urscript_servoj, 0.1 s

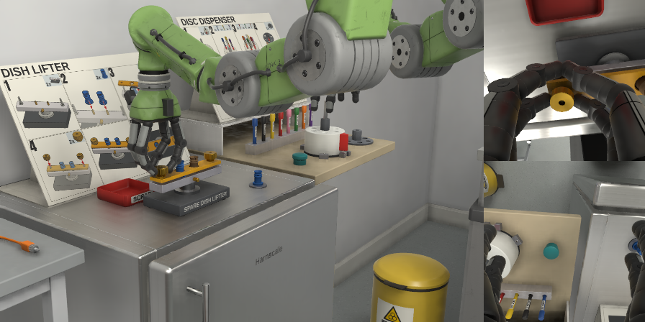R joints 36 -40 94 64 106 164 -20, 354 -394 173, 0 0 -100, 0 100 0, 126, tips 18 -74 147, 18 74 147, -18 74 147, -18 -74 147. L joints -21 8 50 49 128 137 -136, 538 22 91, 0 0 -100, -26 -97 0, 0, tips 19 3 146, 18 -7 146, -18 -20 146, -18 16 146. Torso joints 774. Base. Camera -214 927 422, 51 -82 -27, -85 -53 1
servoj([0.6247, -0.7029, 1.6492, 1.1160, 1.8513, 2.8564, -0.3446]) # right
rq_move(0) # right
set_thumb([0.018, -0.074, 0.147]) # right
set_index([0.018, 0.074, 0.147]) # right
set_middle([-0.018, 0.074, 0.147]) # right
set_ring([-0.018, -0.074, 0.147]) # right
servoj([-0.3654, 0.1441, 0.8772, 0.8506, 2.2409, 2.3860, -2.3695]) # left
rq_move(255) # left
set_thumb([0.019, 0.003, 0.146]) # left
set_index([0.018, -0.007, 0.146]) # left
set_middle([-0.018, -0.020, 0.146]) # left
set_ring([-0.018, 0.016, 0.146]) # left
set_torso([0.774])
set_base([0.000, 0.000, 0.0000])

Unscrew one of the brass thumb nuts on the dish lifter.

servoj([-0.3636, 0.1493, 0.8697, 0.8549, 2.2374, 2.3905, -2.3312]) # left
set_thumb([0.019, -0.015, 0.136]) # left
set_index([0.018, 0.017, 0.132]) # left
set_middle([-0.018, 0.006, 0.135]) # left
set_ring([-0.018, -0.010, 0.134]) # left
set_base([0.000, 0.000, -0.0001])
